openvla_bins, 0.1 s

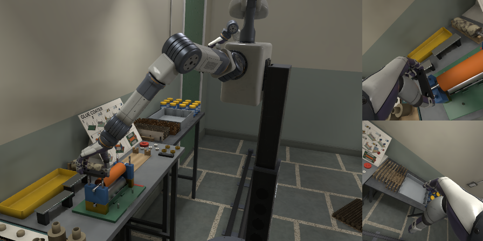R 202 -394 1882, -4 95 30, -91 -15 38, 96, tips 15 -12 123, 21 106 124, 4 106 125, -13 107 122, -28 104 102. L -315 187 1095, -5 95 31, 95 14 -28, 81, tips 15 0 125, 21 -96 125, 4 -97 125, -13 -90 122, -27 -91 108. Base. Camera 701, 4 -95 -30

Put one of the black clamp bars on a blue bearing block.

128 128 128 128 128 128 255 128 128 128 128 128 128 128 128 128 128 128 128 128 128 128 128 130 129 128 128 128 177 128 128 128 128 128 128 128 128 128 128 128 128 128 128 128 128 128 128
